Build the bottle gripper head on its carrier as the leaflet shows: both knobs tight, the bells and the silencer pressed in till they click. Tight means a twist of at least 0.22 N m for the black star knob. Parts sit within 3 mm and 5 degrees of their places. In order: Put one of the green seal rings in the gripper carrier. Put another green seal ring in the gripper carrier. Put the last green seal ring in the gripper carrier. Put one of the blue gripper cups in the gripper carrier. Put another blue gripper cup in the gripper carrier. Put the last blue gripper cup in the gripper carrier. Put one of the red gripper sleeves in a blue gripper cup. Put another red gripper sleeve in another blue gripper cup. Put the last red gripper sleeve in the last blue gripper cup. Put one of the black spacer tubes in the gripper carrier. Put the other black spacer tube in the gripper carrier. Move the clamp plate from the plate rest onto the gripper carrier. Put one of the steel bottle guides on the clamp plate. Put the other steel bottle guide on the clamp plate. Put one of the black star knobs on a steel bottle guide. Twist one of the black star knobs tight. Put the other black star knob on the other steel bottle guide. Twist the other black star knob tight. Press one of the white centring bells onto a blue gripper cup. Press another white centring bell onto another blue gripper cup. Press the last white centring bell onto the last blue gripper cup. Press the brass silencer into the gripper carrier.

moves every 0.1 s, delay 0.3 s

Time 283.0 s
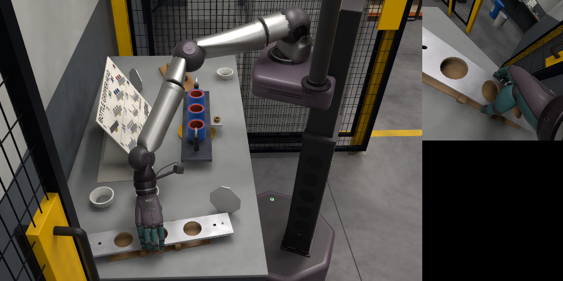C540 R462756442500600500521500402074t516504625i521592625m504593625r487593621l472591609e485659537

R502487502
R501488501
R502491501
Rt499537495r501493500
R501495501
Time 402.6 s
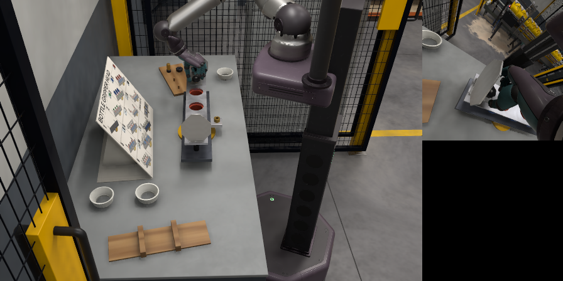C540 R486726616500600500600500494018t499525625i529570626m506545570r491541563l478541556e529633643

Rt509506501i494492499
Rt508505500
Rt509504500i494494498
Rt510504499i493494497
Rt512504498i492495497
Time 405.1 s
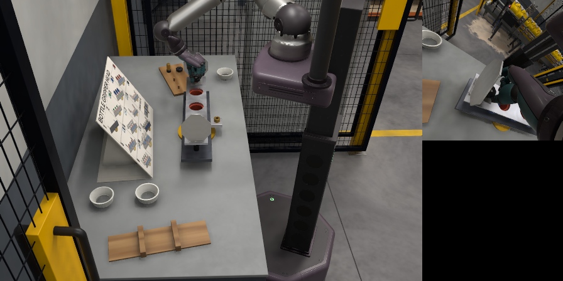C540 R486726616501600500600499494004t499534625i531562625m506545570r491541563l478541556e529633643

Rt512505498i491494497
Rt512507498i492493498
Rt511508498i494492498
hold
Rt504498500i498503500
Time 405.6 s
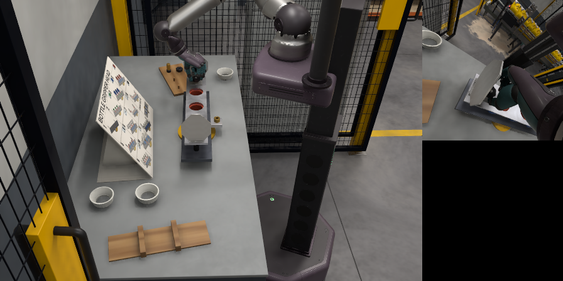C540 R486726616501600500600499494014t509527624i520567625m506545570r491541563l478541556e529633643

Rt502495500i499506500
Rt500495500
Rt493497500i506503500
R501500499t485502500i514497500
Rt481507500i518492500
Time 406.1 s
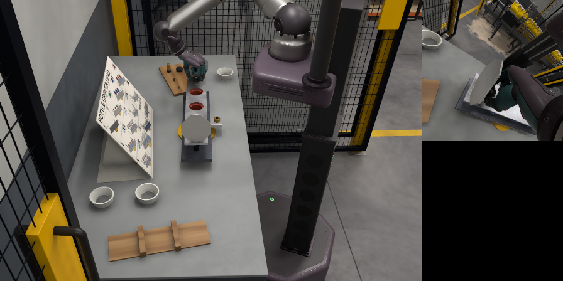C540 R486726616501600500600499494020t516523625i514572625m507545570r491541563l478541556e529633643

Rt486510499i514490499
Rt495510499i505491499
Rt504511500i497491499
Rt508510500i493490498
Rt508506500i494493498
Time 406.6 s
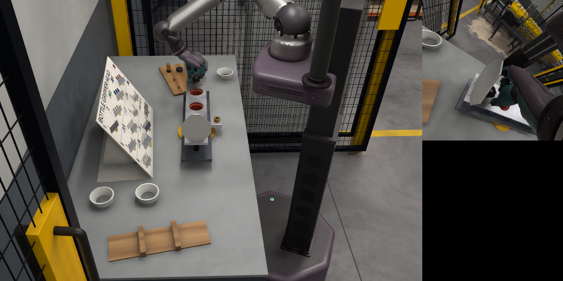C540 R486726616500600500600500494011t496529624i534565625m506545570r491541563l478541556e529633643

Rt508504500
Rt509503500i494494498
Rt510503499i493495498
Rt512503499i492495498
Rt513505498i492495497
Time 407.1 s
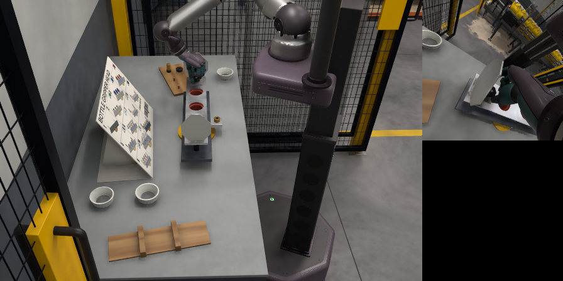C540 R486726616501600500600499494005t499534625i530562625m506545570r491541563l478541556e529633643

Rt513506498i492493498
Rt512508498i493492498
Rt510509497i495491498
Rt505499500i497501500
Rt503497500i498504500
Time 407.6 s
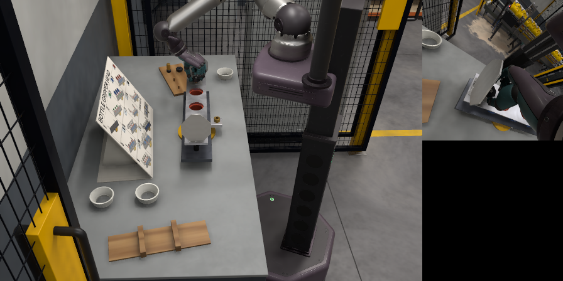C540 R486726616501600500600499494015t510526625i519568626m506545570r491541563l478541556e529634643

Rt502496500i499505500
Rt497497500i503504500
Rt488500500i511500500
Rt482505500i517495500
Rt482509499i516491499
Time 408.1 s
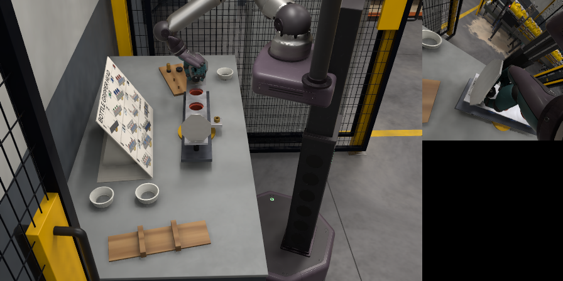C540 R486726616501600500600499494022t516522625i514573626m507545570r491541563l478541556e529633643

Rt491510499i509491499
Rt501510500i500490499
Rt507511500i494490499
Rt508510500i493490498
Rt508505500i494493498
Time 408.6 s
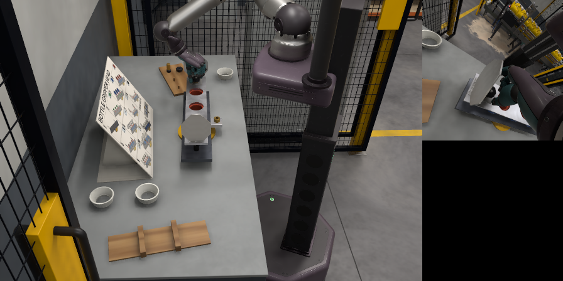C540 R486726616500600500600500494009t495531624i534564625m506545570r491541563l478541556e529633643

Rt509504500i494493498
Rt510504499i493494497
Rt511504498i492494497
Rt513504498i492494497
Rt513505498i492493498
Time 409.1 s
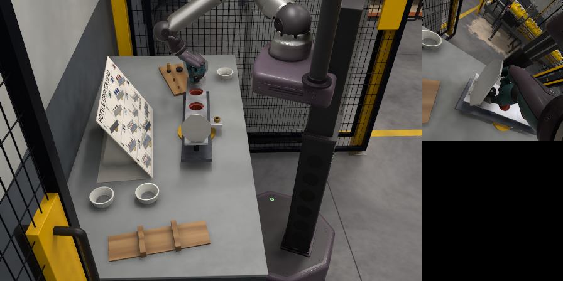C540 R486726616501600500600499494007t500532625i530564626m506545570r491541563l478541556e529633643

Rt512507498i492492498
Rt511508498i494491498
hold
Rt503497500i498502500
Rt502494500i499505500
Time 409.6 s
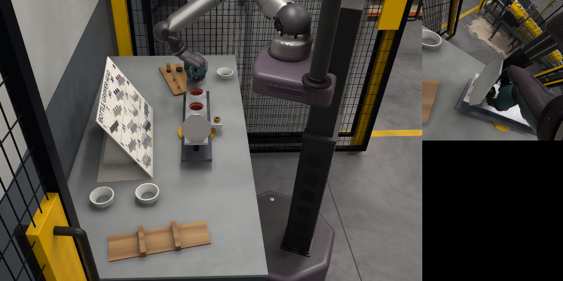C540 R486726616501600500600499494015t512527624i517569626m506545570r491541563l478541556e529634643

Rt499495500i501504500
Rt492498500i508502500
Rt484503500i515497500
Rt481508500i517492500
Rt487509499i512491499
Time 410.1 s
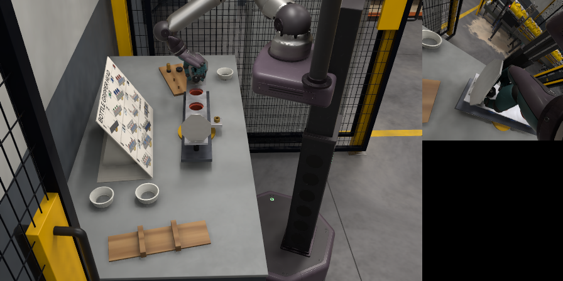C540 R486726616501600500600500494022t515522624i515573626m507545570r491541563l478541556e529633643

Rt497510499i503491499
Rt505511500i496490499
Rt508511500i493489498
Rt508505500i494493498
Rt508504500
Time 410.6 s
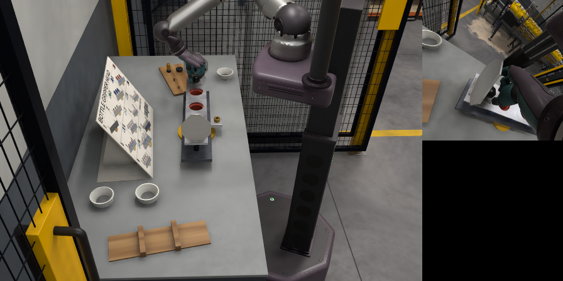C540 R486726616500600500600500494007t496532624i533563625m506545570r491541563l478541556e529633643

Rt509503500i494495498
Rt510503499i493495498
Rt512503498i492495497
Rt512504498i491494497
Rt512506498i492493498
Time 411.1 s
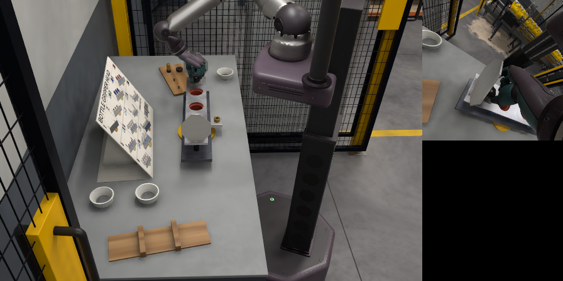C540 R486726616501600500600499494007t501532625i529564626m506545570r491541563l478541556e529633643

Rt511508498i494492498
hold
Rt504498500i497502500
Rt502495500i498505500
Rt501495500i498505500
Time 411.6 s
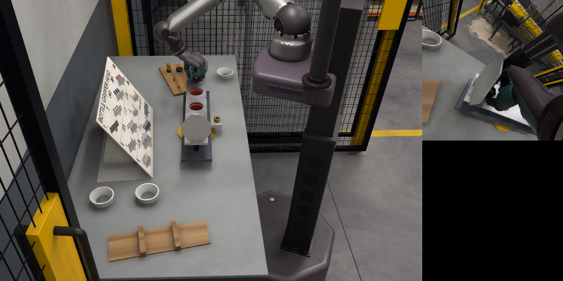C540 R486726616501600500600499494015t513527625i516568625m506545570r491541563l478541556e529634643

Rt495496500i504503500
Rt487501500i512499500
Rt482506500i518494500
Rt484509499i516491500
Rt493510499i507491499
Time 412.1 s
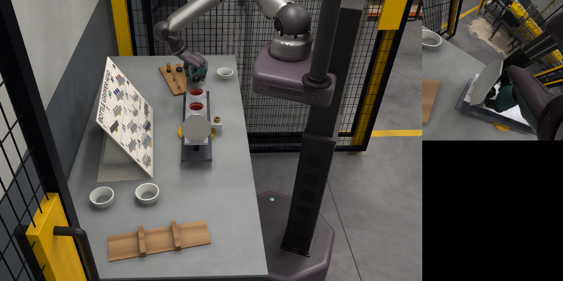C540 R486726616500600500600500494023t513521625i517573625m506545570r491541563l478541556e529633643

Rt502511500i498490499
Rt507511500i493489498
Rt509507500i494492498
Rt508504500i495494498
Rt509503500i495495498
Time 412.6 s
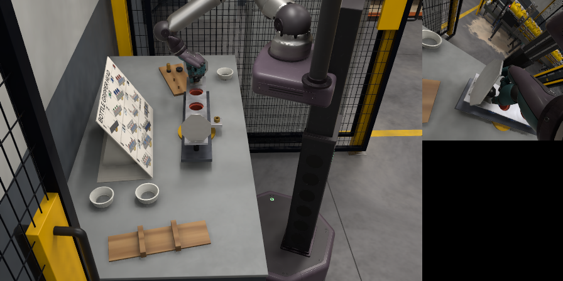C540 R486726616501600500600500494005t498534624i532562625m506545570r491541563l478541556e529633643

Rt510503499i494495498
Rt511503499i492495498
Rt512504498i491495497
Rt512506498i491494497
Rt512508498i493492498
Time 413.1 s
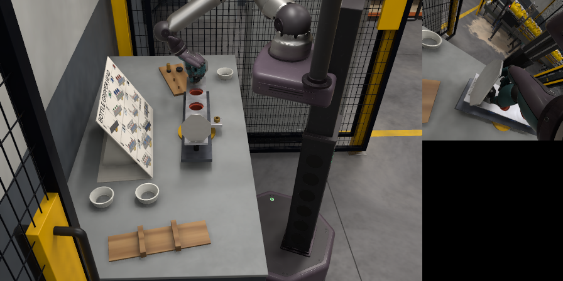C540 R486726616501600500600499494008t502531624i528564626m506545570r491541563l478541556e529633643

Rt510509497i495491498
Rt506499499i497501500
Rt503497500i498503500
Rt502495500i499505500
Rt497496500i501504500
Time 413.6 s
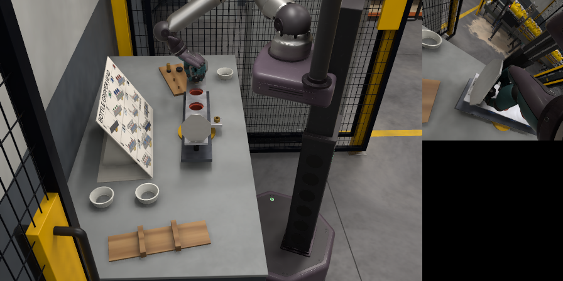C540 R486726616501600500600499494016t514526624i515569625m506545570r491541563l478541556e529634643

Rt490499500i509501500
Rt483505500i516496500
Rt482509500i517491500
Rt489510500i511491500
Rt499510500i502491499
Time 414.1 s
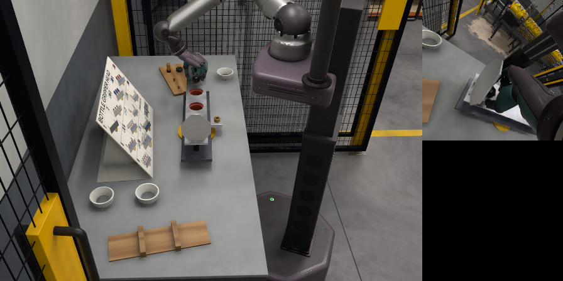C540 R486726616500600500600500494023t509521624i520573626m506545570r491541563l478541556e529633643

Rt506511500i495490498
Rt508510500i493490498
Rt508505500i494493498
Rt508504500i494494498
Rt510504499i494494497
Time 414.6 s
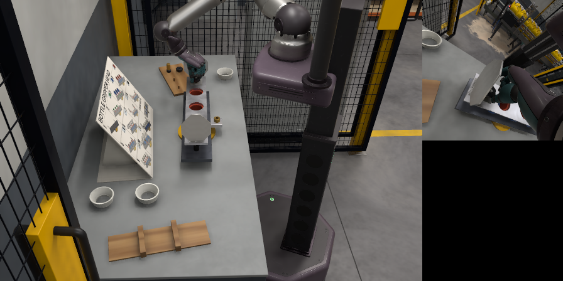C540 R486726616500600500600500494005t498534625i532562625m506545570r491541563l478541556e529633643

Rt511504499i493495498
Rt512504498i492495497
Rt513505498i491494498
Rt513507498i492492498
Rt511509498i494491498
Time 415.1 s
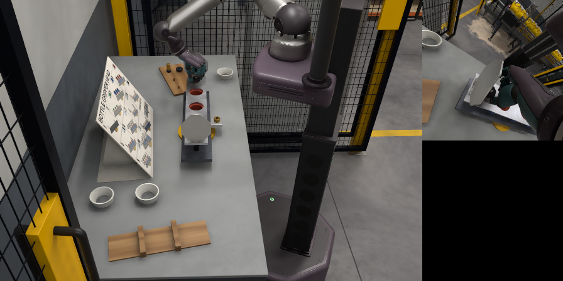C540 R486726616501600500600499494010t503530625i527566626m506545570r491541563l478541556e529634643

Rt509509498
Rt504498500i498502500
Rt503495500i499505500
Rt500495500
Rt494497500i506502500
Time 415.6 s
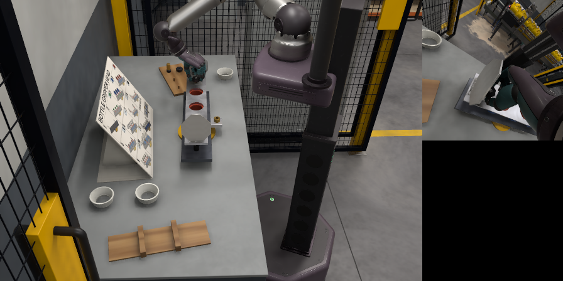C540 R486726616501600500600499494016t515526625i515569626m506545570r491541563l478541556e529634643

R501500500t485502500i513498500
Rt481507500i517493500
Rt486510499i514491499
Rt495510499i505491499
Rt504511500i497490499
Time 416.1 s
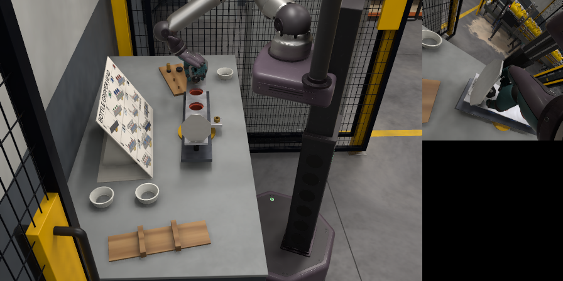C540 R486726616500600500600500494021t505522625i524572626m506545570r491541563l478541556e529633643

Rt508511500i494490498
Rt509506500i494492498
Rt509505500i495493498
Rt510504500i494494498
Rt510504499i493494498
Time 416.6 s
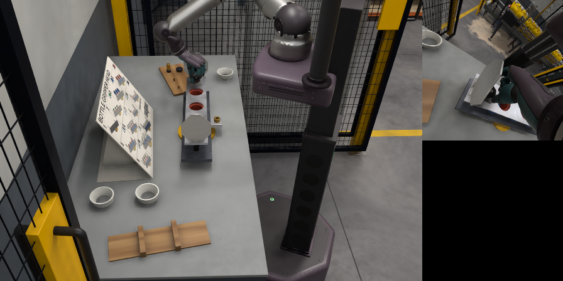C540 R486726617500600500600500494004t498534625i532562625m506545570r491541563l478541556e529634643

Rt511504498i491495497
Rt512505498i491494497
Rt512506498i492493498
Rt511507498i493492498
Rt509508498
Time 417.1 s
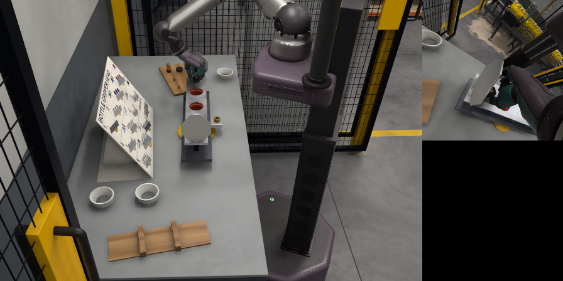C540 R486726616501600500600499494011t505529624i525567625m506545570r491541563l478541556e529634643

Rt504498500i496501500
Rt502495500i498504500
Rt501494500i499505500
Rt496496500i503503500
Rt488500500i511500500
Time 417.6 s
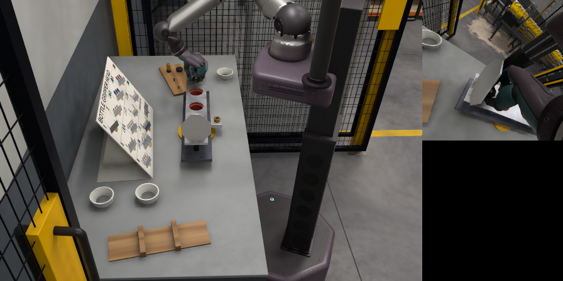C540 R486726616501600500600499494017t515526625i515570626m507545570r491541563l478541556e529634643

Rt482506500i517495500
Rt483509499i516491499
Rt491510499i508491499
Rt501510500i500491499
Rt507511500i494490499
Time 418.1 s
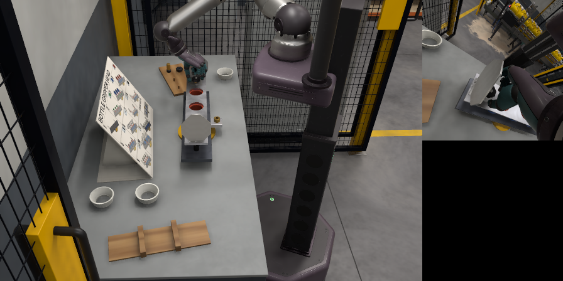C540 R486726616500600500600500494019t501524625i529570626m506545570r491541563l478541556e529634643

Rt508510499i494490498
Rt508504500i495494498
Rt509503500i495495498
Rt510503500i494495498
Rt511503499i493495498
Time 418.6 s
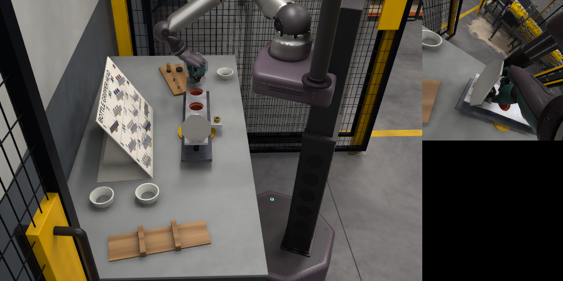C540 R486726617501600500600500494003t498535624i531561625m506545570r491541563l478541556e529634643

Rt512504498i492495497
Rt512505498i491494498
Rt512507498i492493498
Rt511508498i494492498
hold
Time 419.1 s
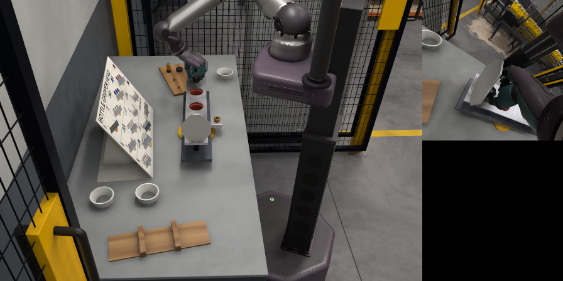C540 R486726616501600500600499494012t506529624i523567625m506545570r491541563l478541556e529634643

Rt504497500i498503500
Rt502495500i499506500
Rt499495500i500505500
Rt491498500i507502500
R501500499t484503500i515497500
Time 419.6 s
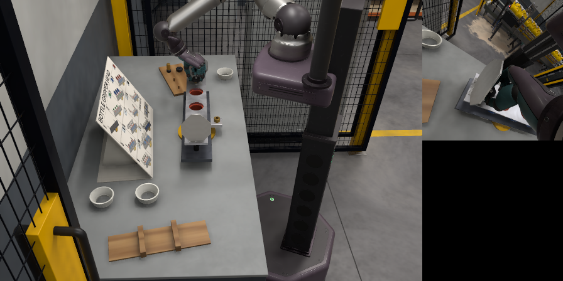C540 R486726616501600500600499494017t516525625i515570625m507545570r491541563l478541556e529634643

Rt481508500i518492500
Rt487510499i512491499
Rt497510499i503491499
Rt505511500i496490499
Rt509510500i494490498
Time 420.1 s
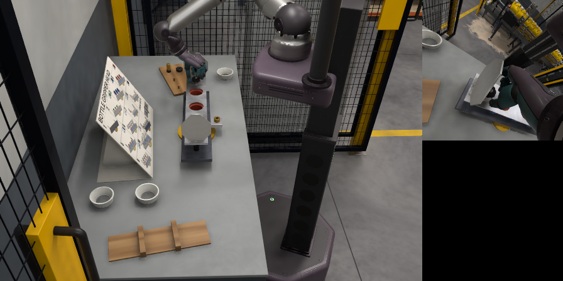C540 R486726616500600500600500494016t498526625i532568626m506545570r491541563l478541556e529634643

Rt508505500i494493498
Rt508504500
Rt509503500i494494498
Rt511503499i493495498
Rt512504499i492495498
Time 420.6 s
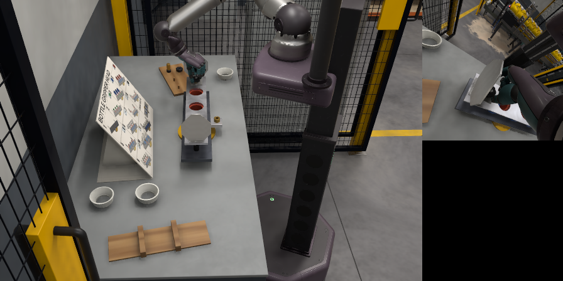C540 R486726616501600500600500494005t499534624i531562625m506545570r491541563l478541556e529634643

Rt513505498i491494497
Rt513507498i492493498
Rt512508498i493492498
Rt510510497
Rt505498500i497501500
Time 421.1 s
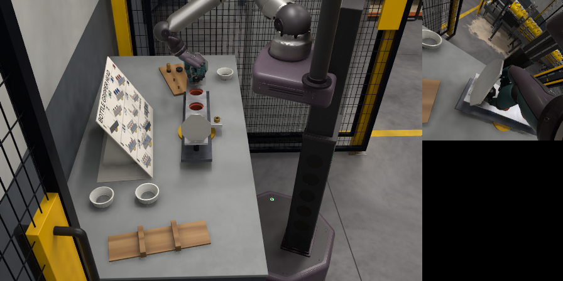C540 R486726616501600500600499494014t507527625i521568625m506545570r491541563l478541556e529634643

Rt503495500i499504500
Ri499505500
Rt495497500i504503500
Rt486501500i512499500
Rt481506500i517494500
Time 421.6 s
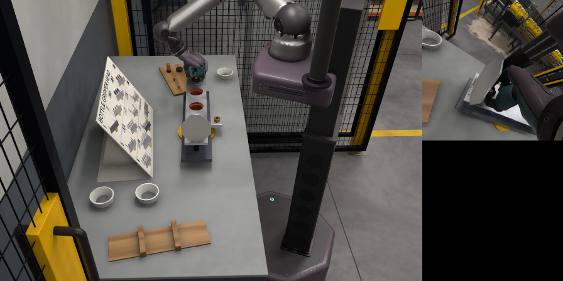C540 R486726616501600500600499494020t516523625i514572626m507545570r491541563l478541556e529634643

Rt484509499i516491499
Rt493510499i507491499
Rt503511500i499490499
Rt508511500i494490498
Rt509507500i494492498
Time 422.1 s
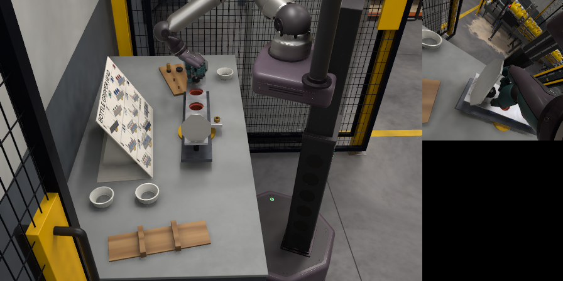C540 R486726616500600500600500494013t496528624i533566625m506545570r491541563l478541556e529634643

Rt508505500i494493498
Rt509504500i493493498
Rt510504499i493494498
Rt511504498i492494497
Rt512505498i492494497
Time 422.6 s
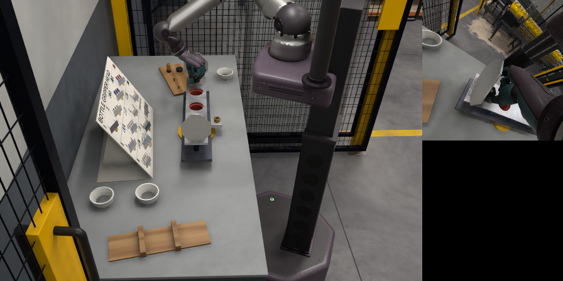C540 R486726616501600500600499494006t499533625i531563625m506545570r491541563l478541556e529634643

Rt512506498i491493497
Rt511507498i492492498
Rt510508498
Rt505498500i497501500
Rt503495500i498503500
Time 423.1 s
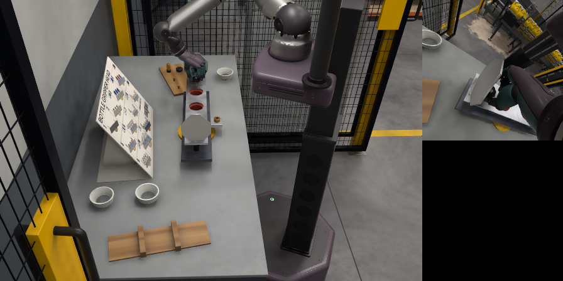C540 R486726616501600500600499494014t510528624i519569625m506545570r491541563l478541556e529634643

Rt502494500i498505500
Rt498496500i501503500
Rt490499500i509501500
Rt483504500i516495500
Rt482509500i518491500
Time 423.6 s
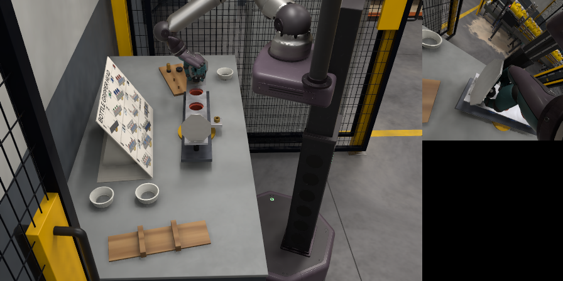C540 R486726616500600500600500494022t516522625i514573625m507545570r491541563l478541556e529634643

Rt489510499i511491499
Rt499510500i502491499
Rt506511500i495490498
Rt508510500i493490498
Rt508505500i494493498
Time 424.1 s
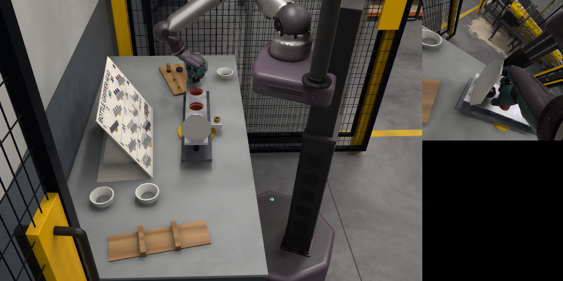C540 R486726616500600500600500494010t496530624i534565625m506545570r491541563l478541556e529634643

Rt508503500i494494498
Rt510503499i494495498
Rt511503499i493495498
Rt512503499i491495498
Rt513504499i491495498
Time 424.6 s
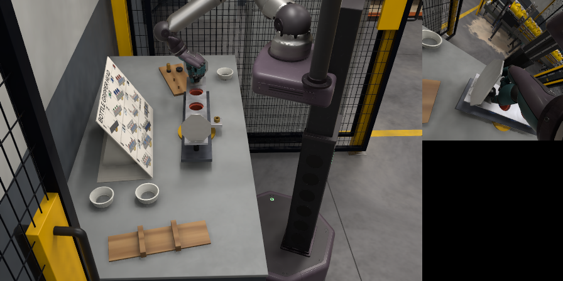C540 R486726617501600500600499494005t500534624i530563625m506545570r491541563l478541556e529634643

Rt513506498i491494498
Rt513507498
Rt512508498i496492498
Rt508506499i498494499
Rt507499500i498500500
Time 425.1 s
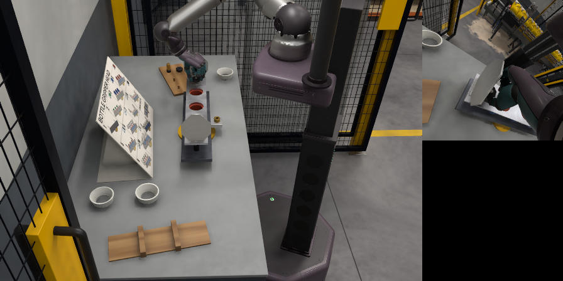C540 R486726617501600501600499494014t507528624i519568626m506545570r491541563l478541556e529634643

Rt507494500i498505500
Rt505495500i498505499
hold
Rt499499500i500501500
Rt498499500i501500500
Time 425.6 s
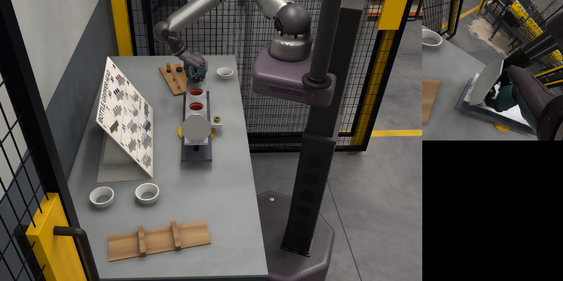C540 R486726616501600500600500494020t516523624i515572626m506545570r491541563l478541556e529634643

Rt501500500i500499500
Rt500499500m500500502r500500501
Rt500499500i501500500m500499504r500500502l500499503
Ri501500500
Rt499504500i500495500r500499503
Ri500496500m500500501
Rt500504500i500496500
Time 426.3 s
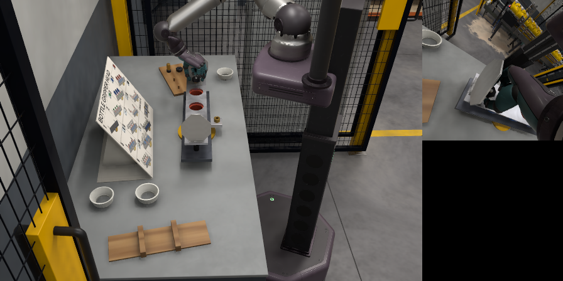C540 R486726616500600500600500494023t516521624i515574625m507544573r491541564l478540558e529634643

Rt500504500i500501500
Rt500501500i500498500
Rt501510498i502488498m500500498r499501498l501500499
Rt501513497i502485497m500500497r500500497l501500497
Rt501512497i501487497m500500497r500500497
Rt501513497i501487497m500500497r500500497l501500497
Rm500500497r500500497
